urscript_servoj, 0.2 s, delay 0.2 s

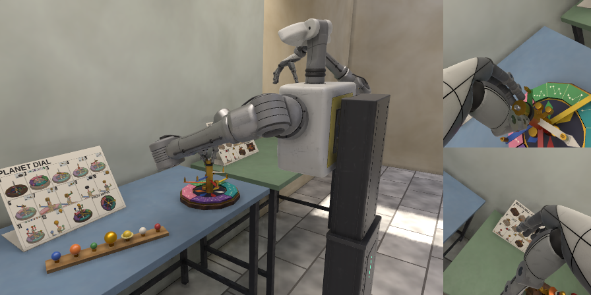R joints -9 90 58 122 98 -100 31, 408 -527 521, 0 0 -100, 100 0 0, 104, tips 9 -10 133, 25 112 135, 7 113 135, -11 113 131. L joints 63 26 -73 122 29 -101 94, 551 -51 188, 2 0 -100, -100 7 -2, 25, tips 15 -29 134, 26 -70 135, 6 -70 136, -11 -43 71. Torso joints 790. Base. Camera -329 1010 611, 58 -77 -26, -80 -60 -1
servoj([-0.1543, 1.5694, 1.0087, 2.1301, 1.7106, -1.7378, 0.5388]) # right
rq_move(0) # right
set_thumb([0.009, -0.010, 0.133]) # right
set_index([0.025, 0.112, 0.135]) # right
set_middle([0.007, 0.113, 0.135]) # right
set_ring([-0.011, 0.113, 0.131]) # right
servoj([1.1046, 0.4527, -1.2706, 2.1212, 0.5130, -1.7694, 1.6331]) # left
rq_move(194) # left
set_thumb([0.015, -0.029, 0.134]) # left
set_index([0.026, -0.070, 0.135]) # left
set_middle([0.006, -0.070, 0.136]) # left
set_ring([-0.011, -0.043, 0.071]) # left
set_torso([0.790])
set_base([0.000, 0.000, 0.0000])

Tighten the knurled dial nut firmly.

servoj([-0.1552, 1.5665, 1.0073, 2.1280, 1.7085, -1.7365, 0.5346]) # right
servoj([1.1527, 0.6802, -1.2920, 2.1302, 0.7720, -1.0966, 0.8720]) # left
rq_move(237) # left
set_thumb([0.017, -0.048, 0.129]) # left
set_index([0.024, -0.062, 0.133]) # left
set_middle([0.006, -0.063, 0.132]) # left
set_ring([-0.011, -0.043, 0.068]) # left
